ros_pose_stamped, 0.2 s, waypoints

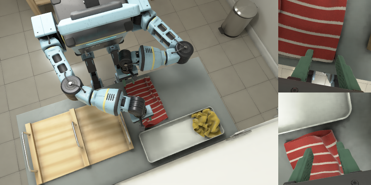R 612 90 88, 17 21 -96, 0 -98 -21, 44. L 363 83 58, 25 0 -97, 0 -100 0, 42. Base. Camera 828 -75 1205, -32 16 -94, 35 94 4
right_pose: {position: {x: 0.6123, y: 0.0896, z: 0.0876}, orientation: {x: -0.991, y: 0.009, z: -0.086, w: 0.106}}
right_gripper: {position: 0.0439}
left_pose: {position: {x: 0.3634, y: 0.0833, z: 0.0580}, orientation: {x: 0.992, y: 0.001, z: 0.125, w: 0.000}}
left_gripper: {position: 0.0423}
base: {forward: 0.0000, left: 0.0000, turn_left: 0.000}

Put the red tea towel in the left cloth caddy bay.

right_pose: {position: {x: 0.6129, y: 0.0990, z: 0.0462}, orientation: {x: -0.991, y: 0.002, z: -0.137, w: 0.004}}
left_pose: {position: {x: 0.3645, y: 0.0832, z: 0.0383}, orientation: {x: 0.993, y: 0.001, z: 0.118, w: 0.001}}
base: {forward: 0.0000, left: -0.0001, turn_left: 0.000}
